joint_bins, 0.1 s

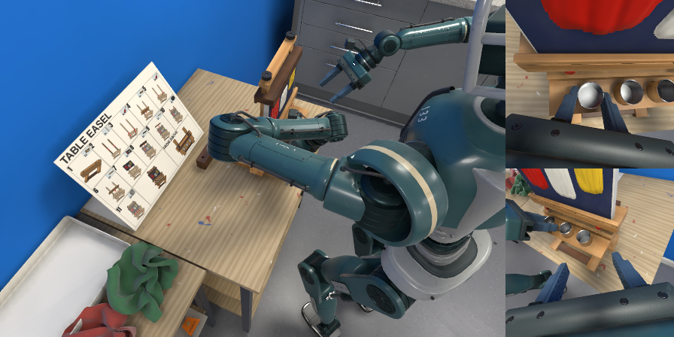R joints 84 53 -99 110 103 -34 -29, 467 -80 203, 21 70 -68, 96 -28 0, 70. L joints 85 28 -114 126 38 -93 125, 411 124 130, 58 21 -79, 33 -95 -2, 37. Torso joints 414. Base. Camera -62 572 921, 47 -33 -82, -55 -83 1

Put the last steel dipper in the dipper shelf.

128 128 128 128 128 128 128 163 128 128 128 128 128 127 129 71 128 128 128 128
